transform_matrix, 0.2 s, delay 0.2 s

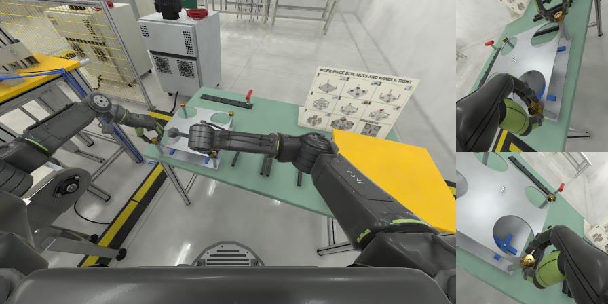R 477 59 108, 0 1 -100, 96 -28 0, 23, tips 15 28 124, 24 66 125, 6 65 125, -9 40 60, -21 40 54. L 552 323 105, 1 0 -100, -41 91 0, 21, tips 19 -29 124, 23 -64 125, 6 -66 125, -10 -40 60, -21 -40 54. Base. Head 0 52. Camera 100 3 592, 62 0 -79, 0 -100 0
right matrix: 0.276 0.961 -0.001 0.477 0.961 -0.276 0.011 0.059 0.011 -0.004 -1.000 0.108; gripper: 0.023; thumb: 0.015 0.028 0.124; index: 0.024 0.066 0.125; middle: 0.006 0.065 0.125; ring: -0.009 0.040 0.060; little: -0.021 0.040 0.054
left matrix: -0.911 -0.412 0.010 0.552 -0.412 0.911 0.001 0.323 -0.010 -0.004 -1.000 0.105; gripper: 0.021; thumb: 0.019 -0.029 0.124; index: 0.023 -0.064 0.125; middle: 0.006 -0.066 0.125; ring: -0.010 -0.040 0.060; little: -0.021 -0.040 0.054
base: 0.000 0.000 0.000
head: -0.001 0.902

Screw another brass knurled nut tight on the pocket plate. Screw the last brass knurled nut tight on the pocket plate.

right matrix: 0.275 0.961 -0.004 0.477 0.961 -0.275 0.007 0.059 0.006 -0.006 -1.000 0.108; gripper: 0.028; thumb: 0.015 0.026 0.124; index: 0.024 0.070 0.125; middle: 0.006 0.067 0.125; ring: -0.009 0.040 0.063; little: -0.021 0.040 0.057
left matrix: -0.913 -0.408 0.010 0.552 -0.408 0.913 -0.002 0.322 -0.009 -0.007 -1.000 0.106; gripper: 0.027; thumb: 0.016 -0.025 0.124; index: 0.023 -0.067 0.125; middle: 0.006 -0.069 0.125; ring: -0.010 -0.040 0.062; little: -0.021 -0.039 0.057
